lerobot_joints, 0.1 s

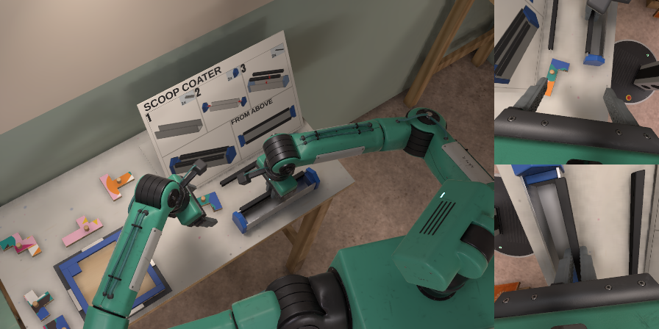R joints 73 -5 -83 92 73 -99 164, 445 172 44, 0 0 -100, 94 34 0, 11. L joints -27 78 35 130 105 -79 -39, 401 368 144, 15 -47 -87, -95 -31 0, 90. Torso joints 578. Base. Camera -168 481 1498, 43 -16 -89, -23 -97 6
{"right_j1.pos": 73.0, "right_j2.pos": -4.8, "right_j3.pos": -83.1, "right_j4.pos": 91.9, "right_j5.pos": 72.8, "right_j6.pos": -98.7, "right_j7.pos": 164.3, "right_grip.pos": 10, "left_j1.pos": -26.9, "left_j2.pos": 78.2, "left_j3.pos": 35.2, "left_j4.pos": 129.5, "left_j5.pos": 105.1, "left_j6.pos": -79.4, "left_j7.pos": -38.8, "left_grip.pos": 81, "t1.pos": 578.0, "forward.pos": 0.0, "left.pos": 0.0, "turn_left.pos": 0.0}

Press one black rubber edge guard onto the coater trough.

{"right_j1.pos": 73.1, "right_j2.pos": -4.9, "right_j3.pos": -83.1, "right_j4.pos": 91.9, "right_j5.pos": 72.9, "right_j6.pos": -98.8, "right_j7.pos": 164.3, "right_grip.pos": 0, "left_j1.pos": -26.9, "left_j2.pos": 78.1, "left_j3.pos": 35.1, "left_j4.pos": 129.5, "left_j5.pos": 105.1, "left_j6.pos": -79.4, "left_j7.pos": -38.8, "left_grip.pos": 81, "t1.pos": 578.1, "forward.pos": 0.0, "left.pos": 0.0, "turn_left.pos": 0.0}
